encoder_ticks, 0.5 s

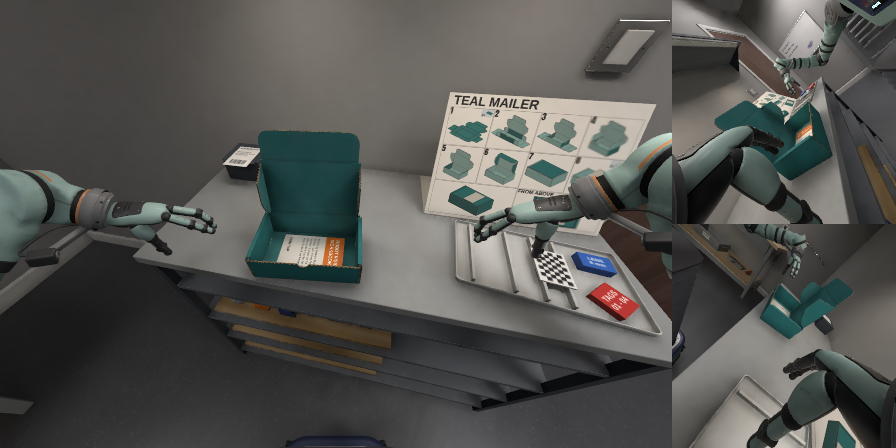R joints 39 61 11 109 136 -123 15, 472 -316 946, -1 -1 -100, 44 90 -1, 81, tips 13 -8 104, 18 87 105, 3 87 105. L joints 32 69 3 104 144 -87 -24, 486 279 944, 10 -37 -93, -25 89 -38, 81, tips 13 10 103, 18 -90 104, 3 -90 105. Torso joints 155. Base. Head 0 31. Camera 210 0 1268, 70 0 -71, 0 -100 0
2492,2744,2168,3287,3596,650,2219,81,13,-8,104,18,87,105,3,87,105,2412,2832,2077,3227,3689,1054,1780,81,13,10,103,18,-90,104,3,-90,105,155,0,0,2048,2047,2406

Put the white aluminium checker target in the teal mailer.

2447,2759,2242,3076,3683,530,2014,81,13,-7,104,17,87,105,3,86,105,2412,2831,2076,3226,3688,1054,1779,81,13,10,103,18,-90,104,3,-89,105,156,0,0,2048,2046,2406
